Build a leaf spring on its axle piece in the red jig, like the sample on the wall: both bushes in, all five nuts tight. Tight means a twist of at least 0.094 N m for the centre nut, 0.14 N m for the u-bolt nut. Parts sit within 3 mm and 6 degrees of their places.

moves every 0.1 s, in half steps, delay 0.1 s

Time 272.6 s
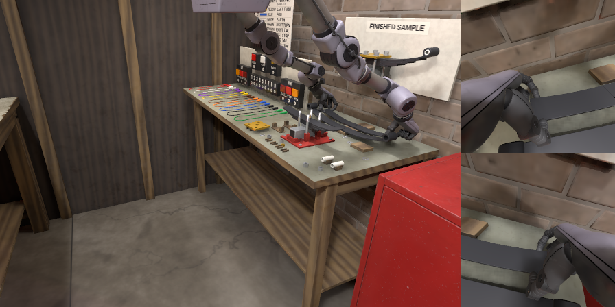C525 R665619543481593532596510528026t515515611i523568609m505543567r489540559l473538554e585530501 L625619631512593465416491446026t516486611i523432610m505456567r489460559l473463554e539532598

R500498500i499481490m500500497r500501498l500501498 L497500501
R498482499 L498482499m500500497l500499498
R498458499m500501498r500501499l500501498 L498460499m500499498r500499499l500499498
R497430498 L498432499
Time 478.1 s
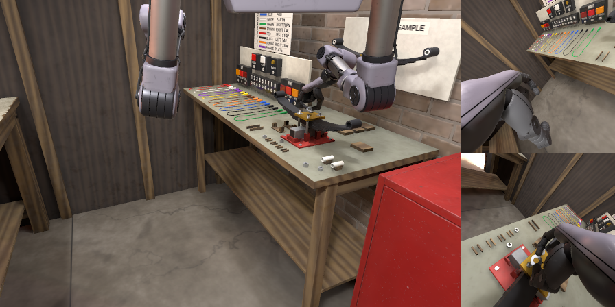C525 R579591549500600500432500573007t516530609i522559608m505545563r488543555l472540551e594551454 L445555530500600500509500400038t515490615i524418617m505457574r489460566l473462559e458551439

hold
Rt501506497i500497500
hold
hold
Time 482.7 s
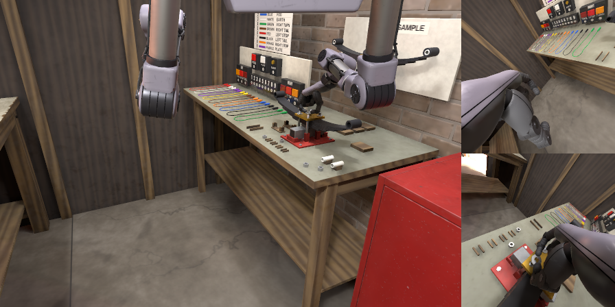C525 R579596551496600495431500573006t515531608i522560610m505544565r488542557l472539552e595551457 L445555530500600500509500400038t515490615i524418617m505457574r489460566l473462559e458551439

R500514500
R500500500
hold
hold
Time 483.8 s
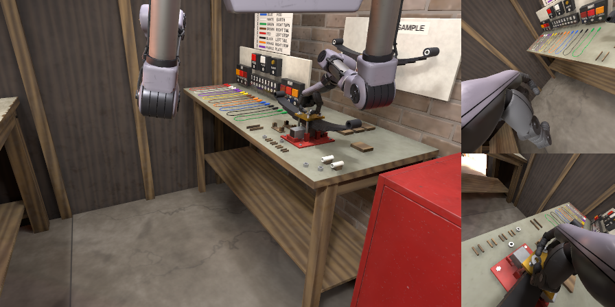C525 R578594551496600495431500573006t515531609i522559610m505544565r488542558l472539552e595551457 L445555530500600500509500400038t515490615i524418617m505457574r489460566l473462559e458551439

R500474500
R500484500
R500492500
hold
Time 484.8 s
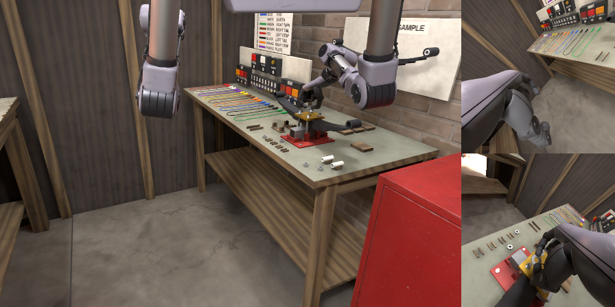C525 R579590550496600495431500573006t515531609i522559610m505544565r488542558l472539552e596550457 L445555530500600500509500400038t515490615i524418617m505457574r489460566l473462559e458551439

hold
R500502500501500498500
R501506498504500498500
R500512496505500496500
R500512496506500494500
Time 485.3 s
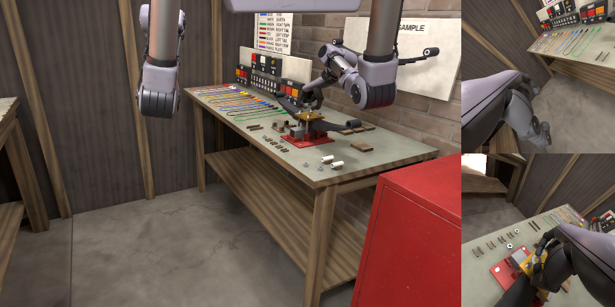C525 R579592550497600497431500573006t515531609i522559610m505544565r488542558l472539552e595551456 L445555530500600500509500400038t515490615i524418617m505457574r489460566l473462559e458551439

R500512496507500493500
R500512496509500494500
R500512496506500494500
R499512497506500494500
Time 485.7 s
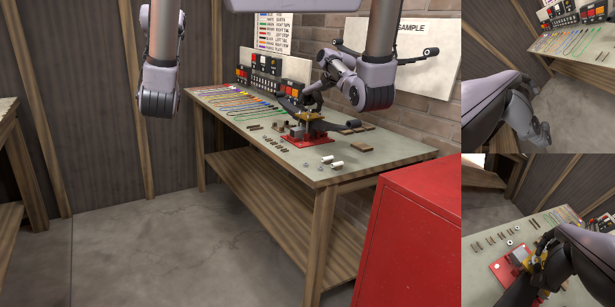C525 R579594549501600502431499573006t515531609i522559610m505544565r488542558l472539552e593551453 L445555530500600500509500400038t515490615i524418617m505457574r489460566l473462559e458551439

R501512498506500494500
R499512497
R499512497
R498510499
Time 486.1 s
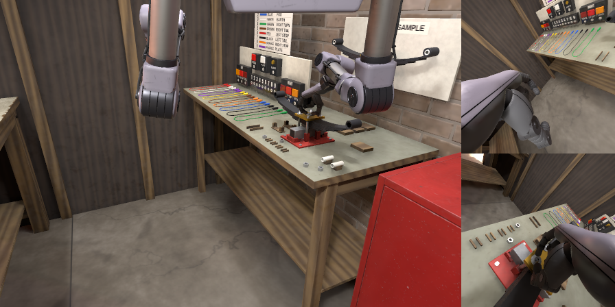C525 R579596549504600505431499573006t515531609i522559610m505544565r488542558l472539552e591552451 L445555530500600500509500400038t515490615i524418617m505457574r489460566l473462559e458551439

R500498500t502504499i500496498
R501498498
Rt502505498
hold
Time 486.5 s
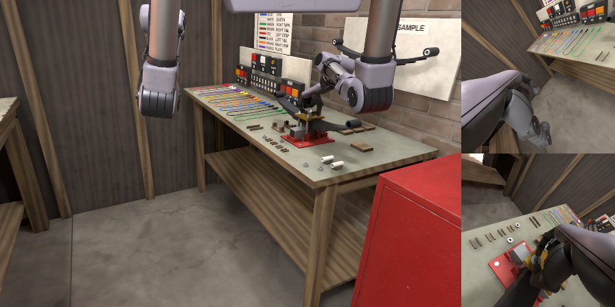C525 R579596549504600505431499573006t515530609i522558609m505544565r488542558l472539552e591552451 L445555530500600500509500400038t515490615i524418617m505457574r489460566l473462559e458551439

hold
hold
R499488497
R499478497
R501476498
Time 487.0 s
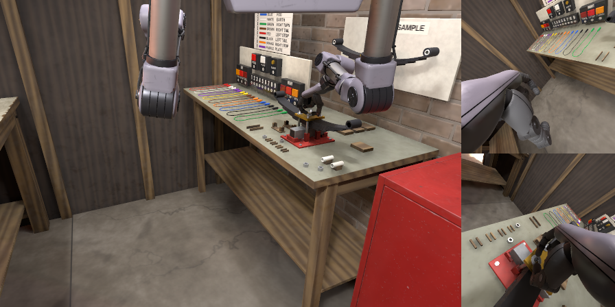C525 R579595549504600505431499573006t515530609i522558609m505544565r488542558l472539552e592552451 L445555530500600500509500400038t515490615i524418617m505457574r489460566l473462559e458551439

R502480501
R499486502
R499492502
hold
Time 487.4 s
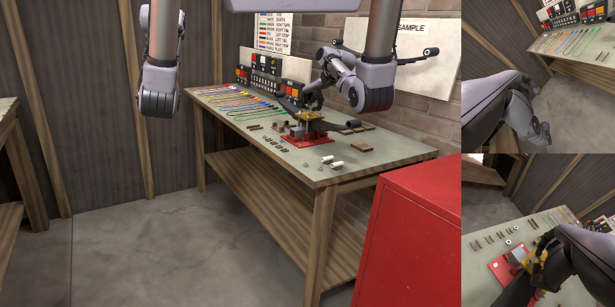C525 R579591549504600505431499573006t515530609i522558609m505544565r488542558l472539552e592552451 L445555530500600500509500400038t515490615i524418617m505457574r489460566l473462559e458551439

hold
hold
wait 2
R498508503493500496500
R497516508486500491500
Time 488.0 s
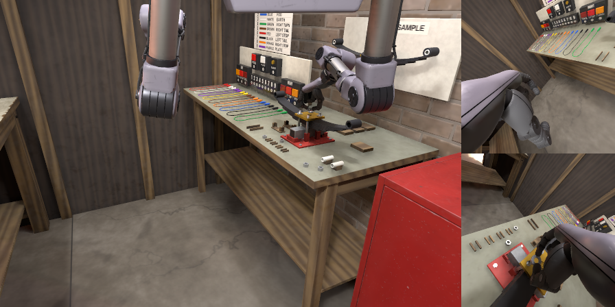C525 R579591549504600504431500573006t515530609i522558609m505544565r488542558l472539552e591552452 L445555530500600500509500400038t515490615i524418617m505457574r489460566l473462559e458551439

R496520510483500489500
R497516508483500489500
R496510502488500493500
hold
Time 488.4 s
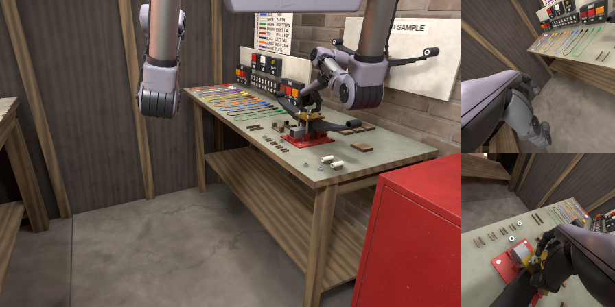C525 R579594550510599494432512572006t515530609i522558609m505544565r488542558l472539552e587551458 L445555530500600500509500400038t515490615i524418617m505457574r489460566l473462559e458551439

hold
hold
hold
R499502502
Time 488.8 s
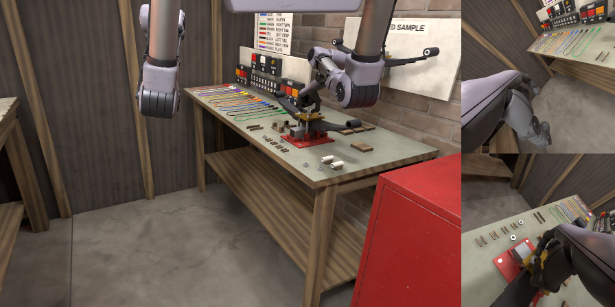C525 R579595550512599492432514572006t515530609i522558609m505544565r488542558l472539552e586551459 L445555530500600500509500400038t515490615i524418617m505457574r489460566l473462559e458551439

hold
hold
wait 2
R501504498
R501506498
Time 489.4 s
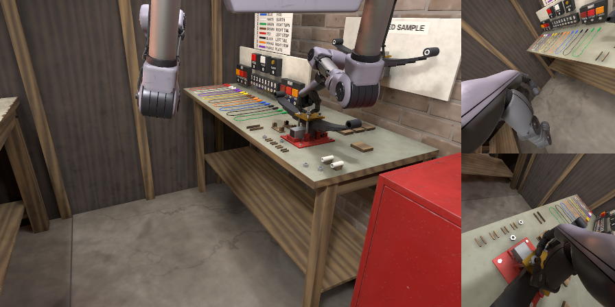C525 R579595550512599492432514572006t515530609i522558609m505544565r488542558l472539552e586551459 L445555530500600500509500400038t515490615i524418617m505457574r489460566l473462559e458551439

R500510500
R499510502
R499508502
R500508500
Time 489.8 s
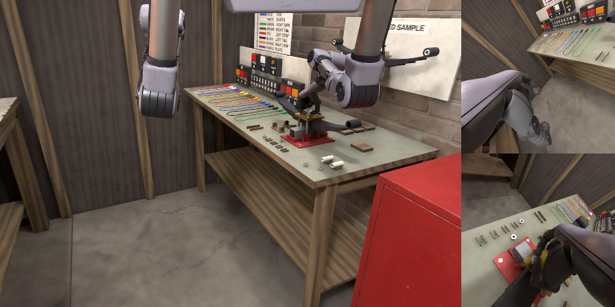C525 R579597550512599492432514572006t515530609i522558609m505544565r488542558l472539552e586551459 L445555530500600500509500400038t515490615i524418617m505457574r489460566l473462559e458551439

R500508500t502506497i500497499
R498508499
R498508499
R498508499
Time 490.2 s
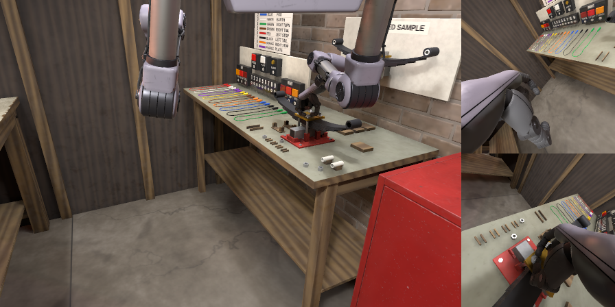C525 R579598550512599492432514572006t516531609i522559610m505544565r488542558l472539552e586551459 L445555530500600500509500400038t515490615i524418617m505457574r489460566l473462559e458551439

R500506500
R500500500
hold
hold
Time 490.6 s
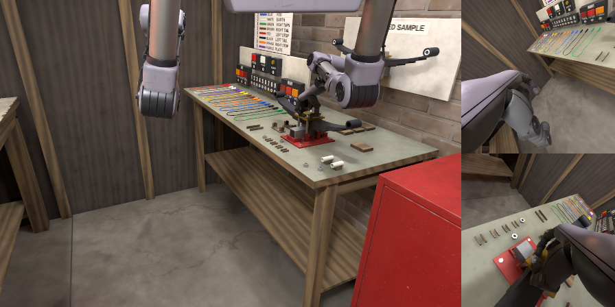C525 R579599550512599492432514572006t516531608i522559610m505544565r488542558l472539552e586551459 L445555530500600500509500400038t515490615i524418617m505457574r489460566l473462559e458551439

hold
Rt500505498i500495497
hold
Rm500501499r500500499l500500499
Rt501503499i500498499m500500501r500500501l500500501
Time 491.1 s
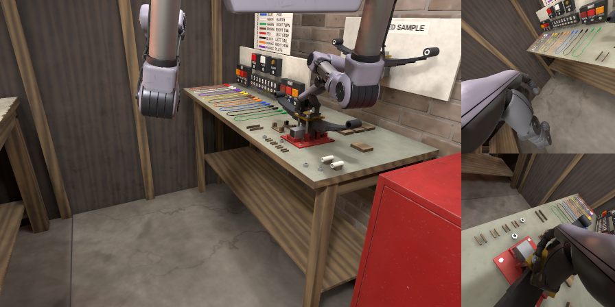C525 R579599550512599492432514572005t515531608i522559609m505544565r488542558l472539552e586551459 L445555530500600500509500400038t515490615i524418617m505457574r489460566l473462559e458551439

Rt500498500i500504500m500500506r500499505l500499504
Rt500495500i501508500m500501507
Ri501508500m500500506r500499506l500499505
Ri501507500m500499505r500499504l500499504
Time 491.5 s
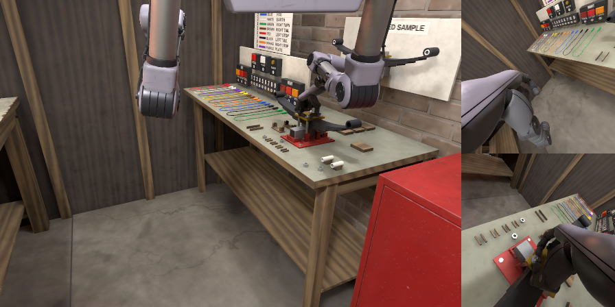C525 R579599550512599492432514572011t515529608i522563609m505545571r489541563l473538556e586551459 L445555530500600500509500400038t515490615i524418617m505457574r489460566l473462559e458551439

Rm500499503
Ri500503501
hold
hold
R500482500
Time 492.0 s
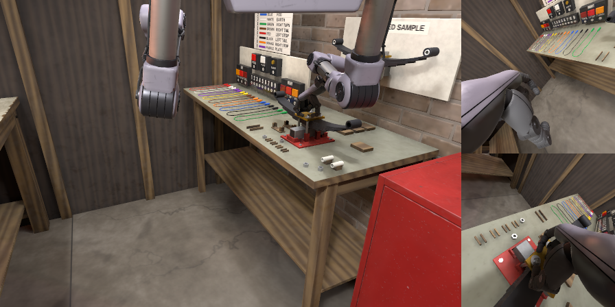C525 R579599550512599492432514572015t515526608i523568609m505544574r489540566l473538559e586551459 L445555530500600500509500400038t515490615i524418617m505457574r489460566l473462559e458551439

R498464499i500501501
R499460502i500499500
R499468502i500498500
R501482503
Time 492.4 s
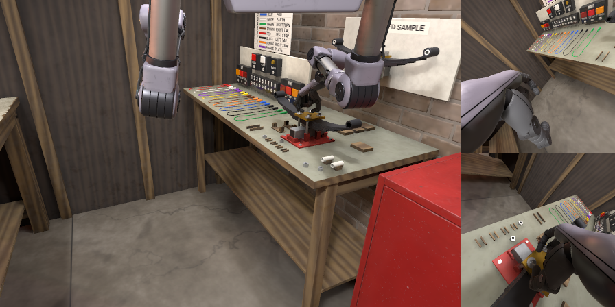C525 R578593550512599492432514572015t515526608i523568610m505544574r489540566l473538559e586551459 L445555530500600500509500400038t515490615i524418617m505457574r489460566l473462559e458551439

hold
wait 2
Rt500500501i500501502
Rt500495507i501509510
Rt500480515i502523516
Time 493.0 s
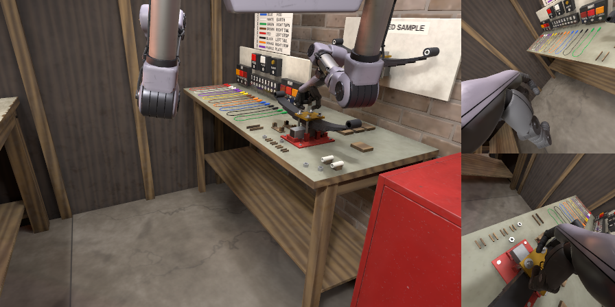C525 R578591550512599492432514572017t515525610i523569614m505544574r489540566l473538559e586551460 L445555530500600500509500400038t515490615i524418617m505457574r489460566l473462559e458551439

Rt500470514i503530512
Rt500471508i502526504
Rt500480501i501513500
Ri501507499
